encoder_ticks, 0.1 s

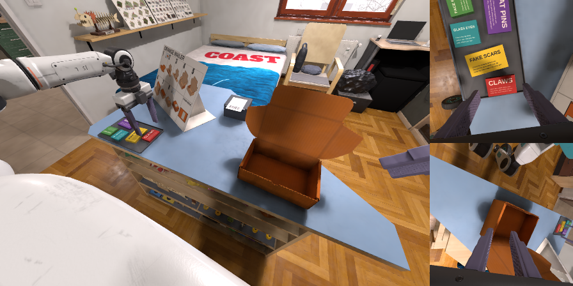R joints 100 57 -89 84 -51 86 14, 487 -218 201, -7 59 -80, -24 77 59, 34. L joints 112 76 -117 84 -84 85 -81, 437 524 67, 0 0 -100, 100 4 0, 86. Torso joints 260. Base. Head 28 46. Camera 141 38 470, 61 33 -72, 47 -88 0
3186,2695,1032,3001,1463,3023,2205,34,3319,2914,719,3004,1089,3016,1126,86,260,0,0,2048,2368,2572

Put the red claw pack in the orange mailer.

3185,2687,1027,2949,1516,3027,2347,34,3285,2910,712,3004,1087,2976,1129,90,260,0,0,2048,2366,2572
